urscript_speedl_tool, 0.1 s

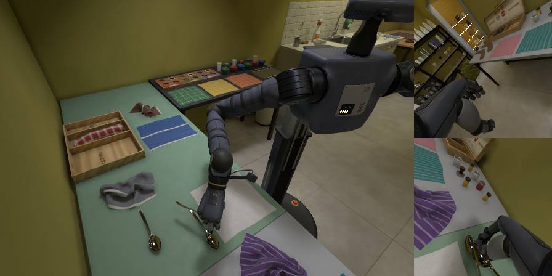R 39 639 354, 0 100 -1, -28 -1 -96, 0, tips 14 41 124, 24 50 125, 6 54 125, -10 43 56, -22 42 51. L 846 544 343, 4 99 -17, 5 16 98, 60, tips 15 -10 124, 21 -84 126, 4 -84 125, -12 -84 121, -27 -87 109. Base. Camera 732, 1 61 79, 100 -2 0

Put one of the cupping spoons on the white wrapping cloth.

speedl(in_tool([0.015, -0.024, -0.001, 0.02, 0.03, 0.11]), a=5) # right
rq_move(254) # right
set_thumb([0.000, 0.000, 0.000]) # right
set_index([0.000, 0.000, 0.000]) # right
set_middle([0.000, 0.000, 0.000]) # right
set_ring([0.000, 0.000, 0.000]) # right
set_little([0.000, 0.000, 0.000]) # right
speedl(in_tool([0.000, 0.000, 0.000, 0.00, 0.00, 0.00]), a=5) # left
rq_move(96) # left
set_thumb([0.000, 0.000, 0.000]) # left
set_index([0.000, 0.000, 0.000]) # left
set_middle([0.000, 0.000, 0.000]) # left
set_ring([0.000, 0.000, 0.000]) # left
set_little([0.000, 0.000, 0.000]) # left
set_base([0.000, 0.000, 0.00])
